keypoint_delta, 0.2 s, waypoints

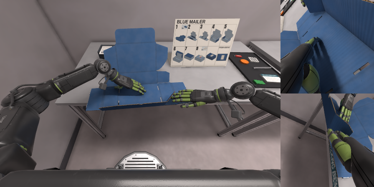R 264 483 280, -12 99 5, -93 -13 33, 29, tips 55 104 74, 27 144 97, 5 153 102, -18 145 97, -40 123 85. L -82 498 385, -4 100 3, -100 -4 1, 96, tips -21 27 105, 27 -142 97, 5 -156 98, -17 -145 97, -39 -125 84. Base. Head 0 52. Camera 1309, 0 79 62, 100 0 0

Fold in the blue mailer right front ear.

R499496517509500497499500495i500500500m499500501r500500499l500500500 L498513499495496495495502494t506496506i499503503m503512513r500500500l500500500 B500500500
